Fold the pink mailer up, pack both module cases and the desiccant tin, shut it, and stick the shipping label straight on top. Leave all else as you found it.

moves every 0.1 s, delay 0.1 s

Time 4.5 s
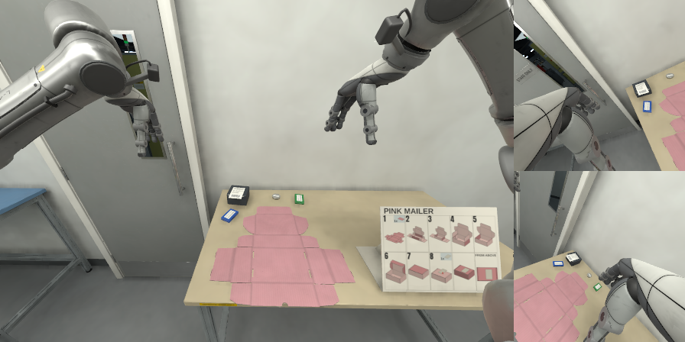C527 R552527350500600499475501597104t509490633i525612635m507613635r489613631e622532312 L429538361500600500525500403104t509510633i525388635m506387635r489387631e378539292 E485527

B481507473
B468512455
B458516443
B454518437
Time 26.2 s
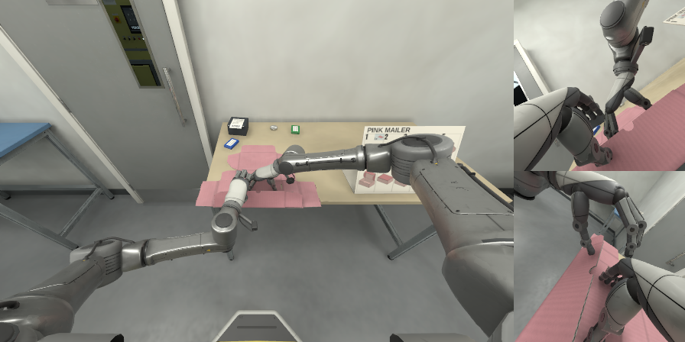C545 R505657374498600501401497513104t509490633i525612635m507614635r489613631e595569326 L489639361512571569487570430064t512487634i525407635m506406635r489406631e394625284 E500545

L499506468t499503500e497509483
Rm500499501 L498510467t499503500e496509480
L488506461t500503500e485505476
Rt500500499 L476499458499501500500e472496473
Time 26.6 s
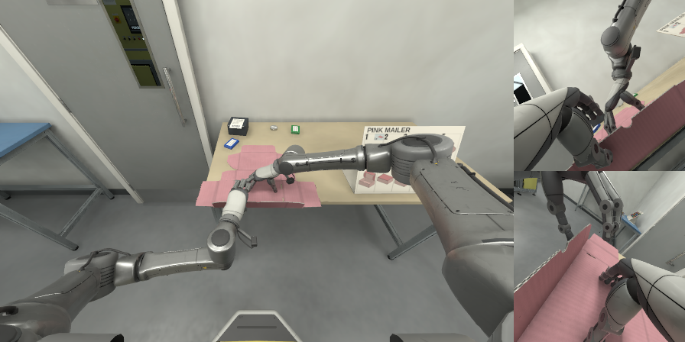C545 R505658374498600501401497513104t509490633i525612635m507614635r489613631e595569326 L487641346512571570487571430068t512491634i525407635m506406635r489406631e391628276 E500545

L467497466494505503500e458480479
L464498479490510505500t500502500i500498500m500499500r500499500e451463489
Rt500503501i500499500 L464500490487513507500t499503500i500496500m500497500r500497500e449451498
Rt500510503i500495502m500496501 L467501496486513507500e454447502
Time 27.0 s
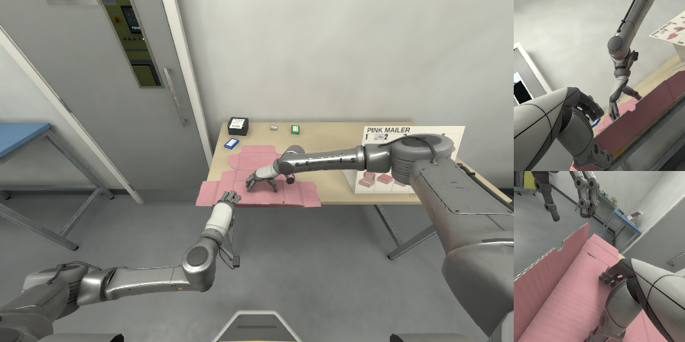C545 R506658374498600501401497513104t509490632i525612635m506614635r489613631e595569326 L473640335515579559475561425072t511493634i525405635m506405635r489404631e373615270 E500545

Rt500517504i500491503m500494501 L468501498486513508500e459443504
Rt500517503 L469501498486513507500t500501500e464440503
Rt500512503i500497501m500495501 L469502498486513507500e468438502
Rt499506502i500501500m500496501 L469502499486513507500t500502500i500499500m500498500r500498500
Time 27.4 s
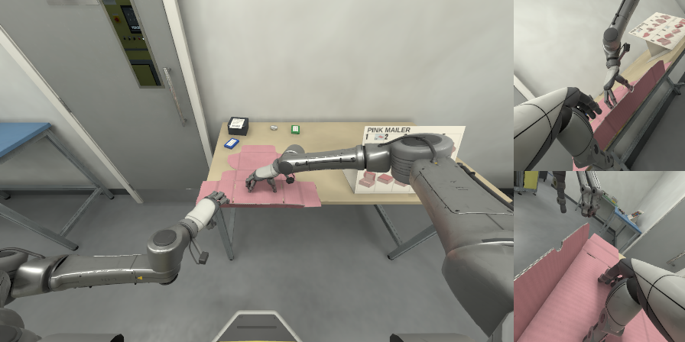C545 R506657374499600501401499513098t509495634i524605637m506613635r489613631e595568326 L462642334516589542457545421075t511495634i525403635m506403635r489403631e358592271 E500545

Rt499502500i500503499m500498501 L470502499486513508500i500498500
Rt499499500i500504499 L470501499486513508500
Rt499498500 L470501498485513507500t500501500
Rt499498500i500505499m500499501 L473504499486513507500
